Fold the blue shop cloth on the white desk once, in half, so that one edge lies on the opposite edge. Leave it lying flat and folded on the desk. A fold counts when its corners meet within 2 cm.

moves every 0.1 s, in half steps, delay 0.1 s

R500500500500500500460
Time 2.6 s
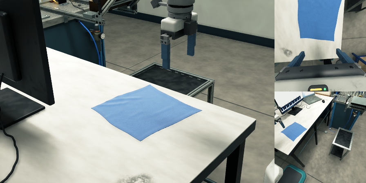C527 R526600494500600501565499576110e602506453

R490504509500492500460
R474512526500480500460
R449524549500462500460
R426538572500444500460
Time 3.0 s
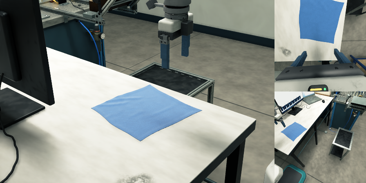C527 R523601497500600501558499582091e599506455

R415548583500434500460
R412556588500430500460
R414560586501430502461
R417566583501428502500
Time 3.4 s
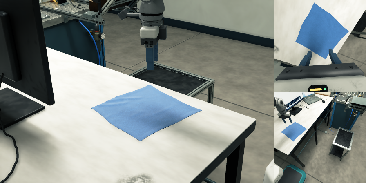C527 R506611514501600500515500599055e581515467

R420574578501428502500
R425584574501430502500
R434588564501434502500
R448588552501438502500
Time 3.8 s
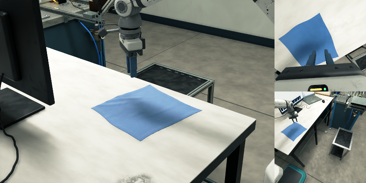C527 R490627529501600499466501594029e563532480

R463576537501450502500
R477558523502464501500
R489534511502480501500
R497514503501492502500
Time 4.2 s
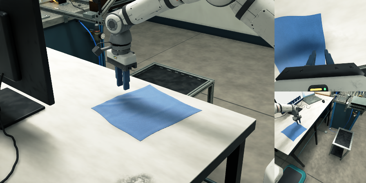C527 R483642536501600500438501578029e554546488

R500502500501498502500
hold
R500498500
R500502500
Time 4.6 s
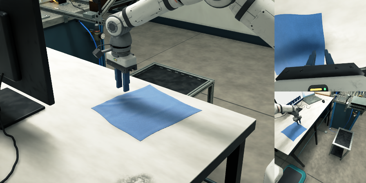C527 R482643536500600500436500577029e553547488

R501506502
R502510499
R502512501
R502512501
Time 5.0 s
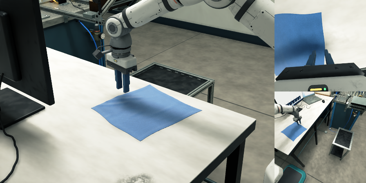C527 R483644537500600500436500577029e553548489

R502512501
R502512499
R502512499
R502510499
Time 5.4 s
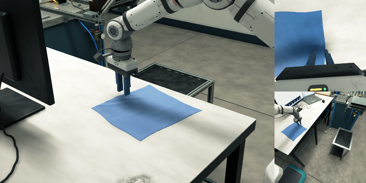C527 R483647537500600500436500577029e553548489

R502510501
R500510500
R500512500
R500512500
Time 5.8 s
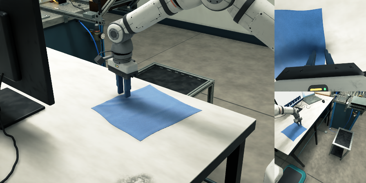C527 R483649537500600500436500577029e552549490

R502512499
R500512500
R500512500
R500500500
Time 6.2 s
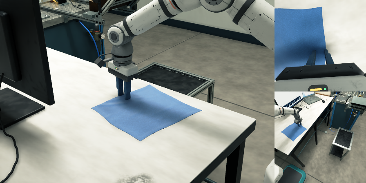C527 R483651537500600500436500577029e552550490

hold
hold
hold
hold
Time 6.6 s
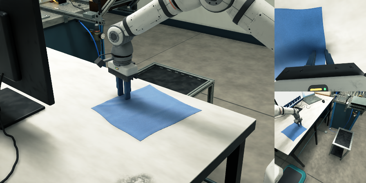C527 R483651537500600500436500577029e552550490

hold
hold
R500502500
R500504500500500500490
R502506499500500500490
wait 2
R500508500
hold
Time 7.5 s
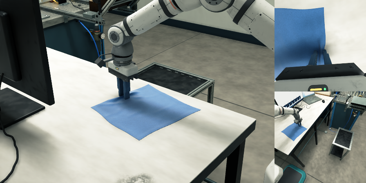C527 R483651537500600500436500577020e552550490

R499508498500500500493
hold
hold
hold
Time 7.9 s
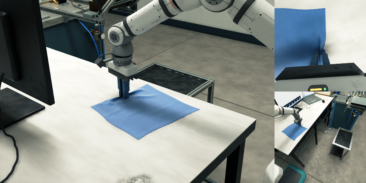C527 R483651537500600501436499577013e552550490

R502508499500500500494
R502508499500500500494
hold
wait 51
R499508498498500499503
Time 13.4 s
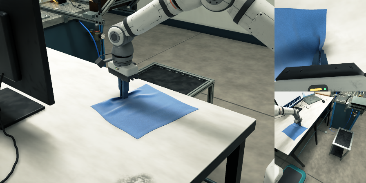C527 R483651537499600501436499577005e552550490

hold
R502508499499500498495
hold
R500508500500500500500
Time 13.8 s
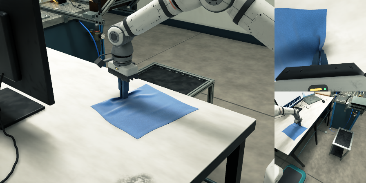C527 R483651537500600500436500577005e552550490

hold
hold
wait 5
R501484498
R507466494498500499500
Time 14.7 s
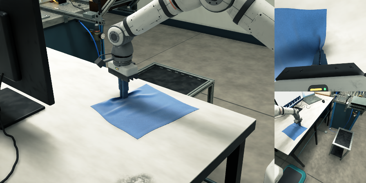C527 R483651537500600500436500577002e552550490

R518436481
R531420462
R545422444
R558444430
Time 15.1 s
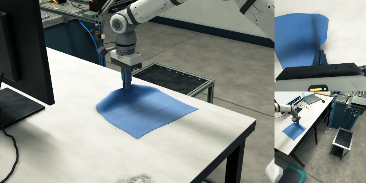C527 R487638532500600500436500577002e556542486

R564480424
R566510422
R558548430
R545570446
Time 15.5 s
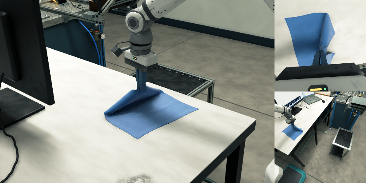C527 R500635516500600500436500577002e566527476

R528570467
R513554486500500500526
R505528496
R500510500
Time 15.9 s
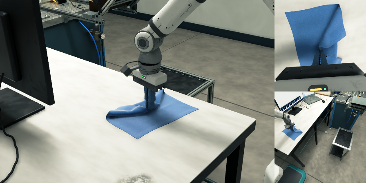C527 R505648510500600500436500577002e566527475

R498500501
hold
R500500500
R500496500500502500496
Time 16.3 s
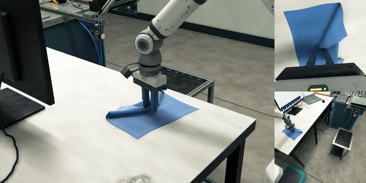C527 R505649510500600499436500577028e565528476

R498482501500504500500
R490466503500506500500
R468454511500512500500
R443452520500516500500
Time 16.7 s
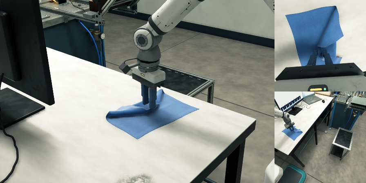C527 R504644511500600500439500579024e566527475

R422468526500518500500
R416488527500518500500
R422510526500518500500
R434522522500516500500
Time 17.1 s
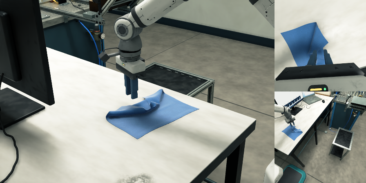C527 R488639516500600500449500586024e560532476

R456528514500512500500
R475526509
R490516503501504502500
hold
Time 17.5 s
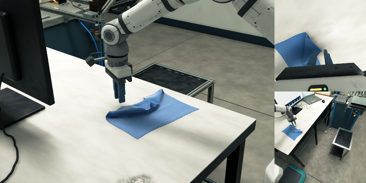C527 R480644519501600499456501590024e552542480

hold
hold
R511516503498510499500
R519530503495522497500
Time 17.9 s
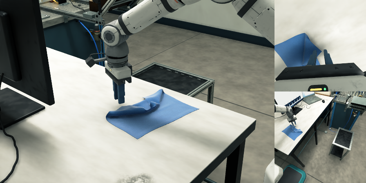C527 R480644519500600500457500590024e552542480

R517536502495522497500
R506526498498516499500
R501514498
R500504500500504500500
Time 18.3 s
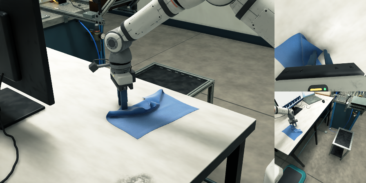C527 R483651519501600497470503595024e552544482

hold
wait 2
R500504500
R500504500500500500492
R500504500
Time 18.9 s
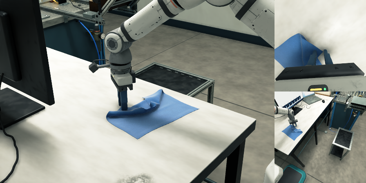C527 R483651519501600497470504595024e551544482

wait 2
R500506500
hold
R500508500
hold
R500508500500500500492
hold
